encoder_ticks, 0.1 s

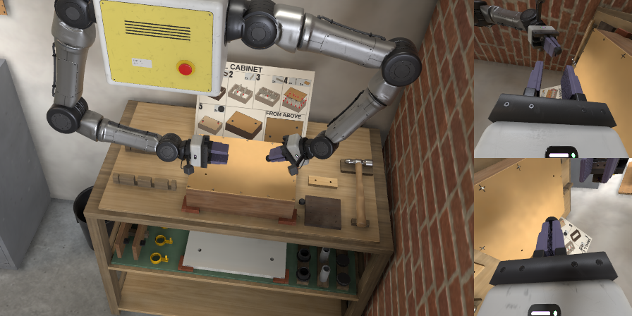R joints -6 85 -91 116 26 29 61, 20 -320 260, 14 82 -55, 1 55 83, 4. L joints -4 19 -93 100 16 9 69, -12 -165 270, 0 -100 0, 0 0 -100, 34. Torso joints 612. Base. Camera -1106 -268 1416, 69 4 -73, 11 -99 5
1981,3016,1010,3372,2340,2372,2748,4,1998,2262,993,3191,2225,2147,2835,34,612,0,0,2048

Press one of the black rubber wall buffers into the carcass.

1972,2973,1010,3349,2259,2445,2818,0,1998,2263,993,3192,2225,2147,2835,34,612,0,0,2048
